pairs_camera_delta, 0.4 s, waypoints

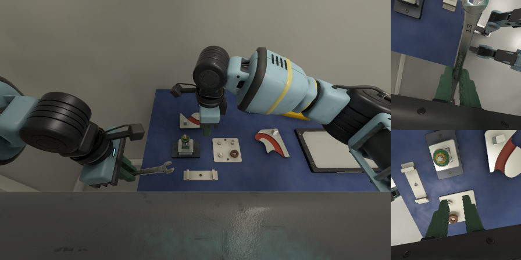R 34 -5 532, 0 59 81, 0 -81 59, 23. L -160 107 427, 21 56 80, 7 81 -58, 12. Base. Head 0 54. Camera 551, 0 -59 -81

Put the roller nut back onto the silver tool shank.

R: position x=+89 y=+15 z=+48 | L: position x=+0 y=+0 z=+0 grip=-12 | head pan=+0.0 tilt=-0.1
